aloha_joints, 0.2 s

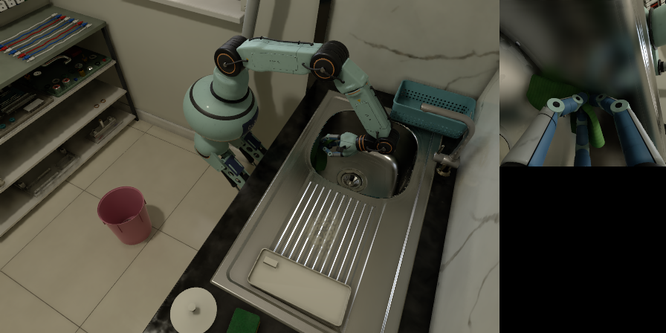R joints 2 59 68 -2 100 -124, 372 -28 754, -85 0 -53, -28 85 45, 6, tips 0 0 146, 4 16 146, -15 7 142. Torso joints 182. Base. Camera 543 -958 1714, -31 56 -77, 88 47 -1
[0.043, 1.033, 1.192, -0.036, 1.739, -2.162, 0.04, 0.000, 0.000, 0.146, 0.004, 0.016, 0.146, -0.015, 0.007, 0.142, 0.182, 0.000, 0.000, 0.000]

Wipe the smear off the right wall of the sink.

[-0.004, 1.032, 1.198, 0.003, 1.735, -2.125, 0.10, 0.000, 0.023, 0.130, -0.019, -0.011, 0.123, 0.000, 0.000, 0.132, 0.182, 0.000, 0.000, 0.000]
